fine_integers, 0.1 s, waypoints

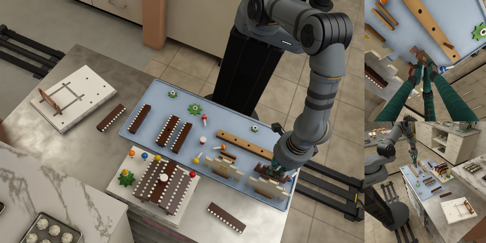R 540 235 58, 0 0 -100, -100 0 0, 14. Base. Camera 1063 42 1008, -50 -15 -85, -41 91 8
53964,23526,5847,22170,-22243,93,1432,0,0,0

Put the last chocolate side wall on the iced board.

54020,23443,7947,22204,-22274,-44,942,-7,-63,-1
